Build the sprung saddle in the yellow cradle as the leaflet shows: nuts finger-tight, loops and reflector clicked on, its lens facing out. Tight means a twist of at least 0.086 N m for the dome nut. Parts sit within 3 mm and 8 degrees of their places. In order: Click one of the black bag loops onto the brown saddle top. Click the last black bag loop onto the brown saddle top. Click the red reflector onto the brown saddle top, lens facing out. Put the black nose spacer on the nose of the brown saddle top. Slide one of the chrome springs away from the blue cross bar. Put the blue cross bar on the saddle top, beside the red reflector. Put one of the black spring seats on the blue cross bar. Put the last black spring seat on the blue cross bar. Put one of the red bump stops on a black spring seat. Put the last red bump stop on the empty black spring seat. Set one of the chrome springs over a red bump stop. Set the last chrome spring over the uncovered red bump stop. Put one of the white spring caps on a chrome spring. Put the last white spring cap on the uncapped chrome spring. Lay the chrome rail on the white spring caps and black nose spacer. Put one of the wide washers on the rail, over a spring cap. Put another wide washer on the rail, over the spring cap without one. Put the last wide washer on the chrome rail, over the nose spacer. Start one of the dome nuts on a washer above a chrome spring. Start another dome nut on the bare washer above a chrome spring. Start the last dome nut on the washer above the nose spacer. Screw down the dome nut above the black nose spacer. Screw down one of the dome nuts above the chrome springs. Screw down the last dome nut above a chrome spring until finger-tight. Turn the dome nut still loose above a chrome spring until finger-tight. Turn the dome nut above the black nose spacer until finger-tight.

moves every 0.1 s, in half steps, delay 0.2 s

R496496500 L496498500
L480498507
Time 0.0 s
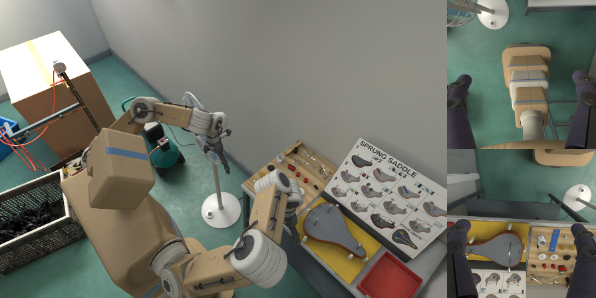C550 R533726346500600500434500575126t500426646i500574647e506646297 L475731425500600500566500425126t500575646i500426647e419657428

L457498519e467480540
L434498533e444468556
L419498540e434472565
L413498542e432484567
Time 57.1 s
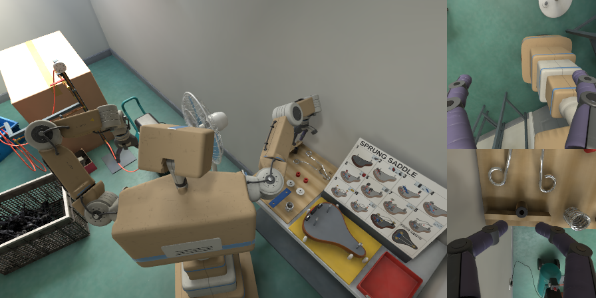C550 R579775487500600500424500435035t500474646i500526646e548685441 L385731432500600500599500513126t500575646i500426647e347649392

R498524496e500530500 L496530496e492560525
R498512498e500518500 L500514496e501528510
R500500496 Le504506504
hold
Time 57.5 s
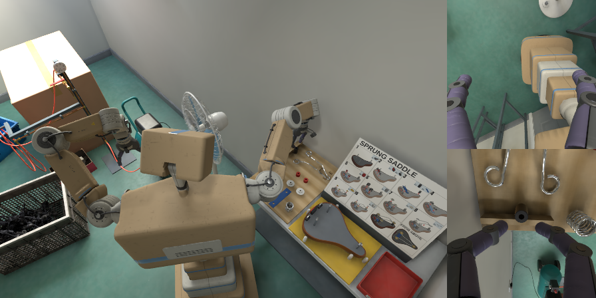C550 R578780487500600500424500435035t500474646i500526646e548690441 L384736432500600500599500513126t500575646i500426647e343662398

hold
L498500498
hold
R498482496
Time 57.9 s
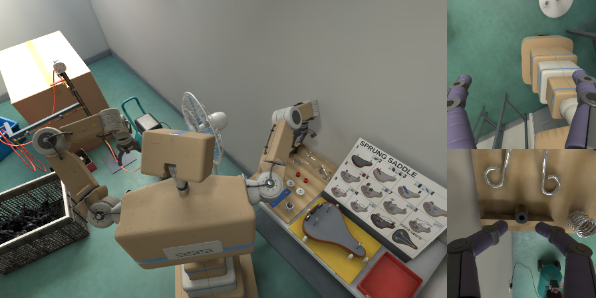C550 R579781487500600500424500435035t500474646i500526646e548690441 L385736432500600500599500513126t500575646i500426647e343662398

R498462496
R496444496
R496436496
R498444496
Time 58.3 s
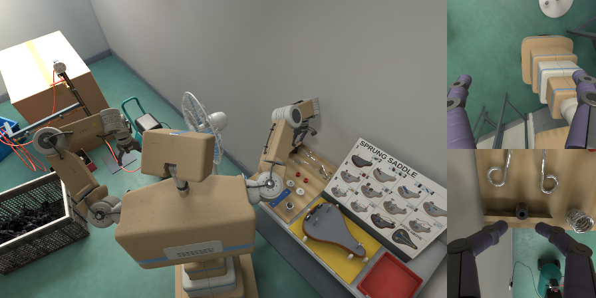C550 R579776487500600500424500435035t500474646i500526646e547688441 L385736432500600500599500513126t500575646i500426647e343662398

R500460496
R500478496
R498490496
hold
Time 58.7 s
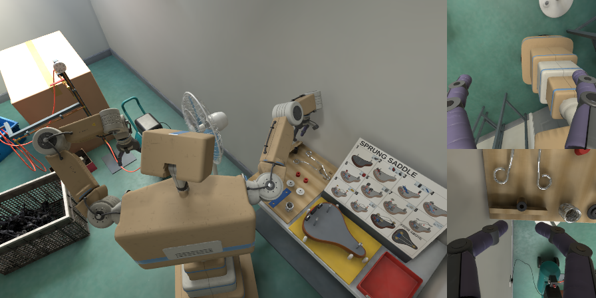C550 R579766487500600500424500435035t500474646i500526646e547681439 L385736432500600500599500513126t500575646i500426647e343662398

hold
R498476496
R498454496
R498438496
R498438494
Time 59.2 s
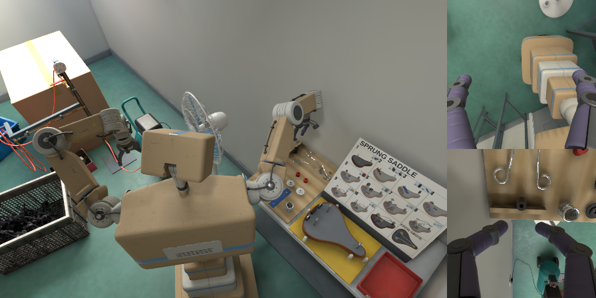C550 R578766487500600500424500435035t500474646i500526646e547680438 L385736432500600500599500513126t500575646i500426647e343662398

R498448496
R498464496
R498480496
hold
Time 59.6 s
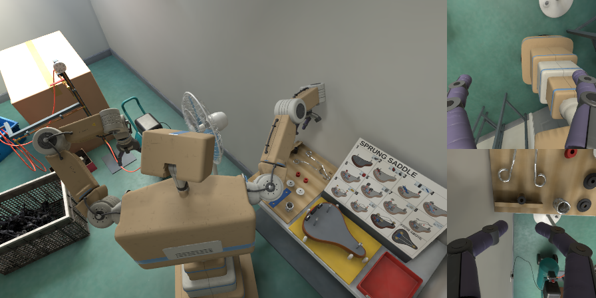C550 R579754486500600500424500435035t500474646i500526646e549674435 L385736432500600500599500513126t500575646i500426647e343662398

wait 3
R498498496
hold
R498498496
hold
hold
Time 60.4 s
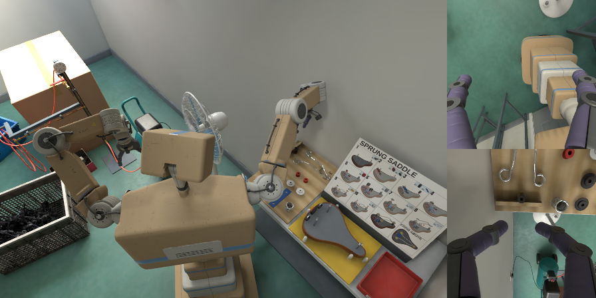C550 R579751487500600500424500435035t500474646i500526646e549673435 L385736432500600500599500513126t500575646i500426647e343662398

R498514496
R498536496
R498564496
R498586496
R498594496
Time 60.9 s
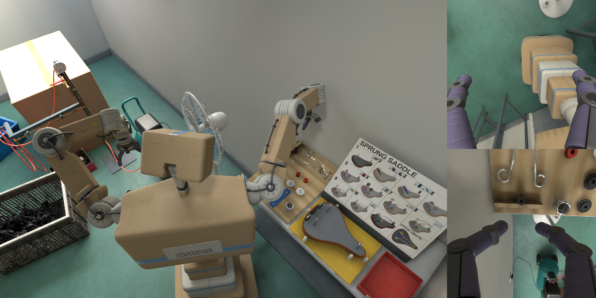C550 R578757486500600500424500435035t500474646i500526646e549675436 L385736432500600500599500513126t500575646i500426647e343662398

R500590496
R500572496
R498556496502500500500
R498536498
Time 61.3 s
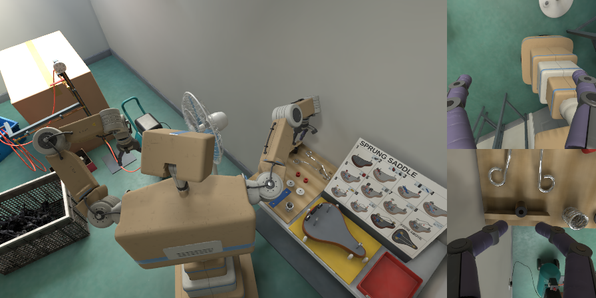C550 R579777486500600499424499435035t500474646i500526646e548686440 L385736432500600500599500513126t500575646i500426647e343662398

R498522498
R498510496
hold
hold
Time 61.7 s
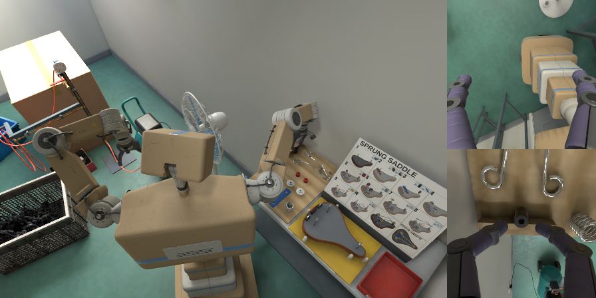C550 R579785486500600500424500435035t500474646i500526646e548692441 L385736432500600500599500513126t500575646i500426647e343662398

hold
hold
hold
R498494498
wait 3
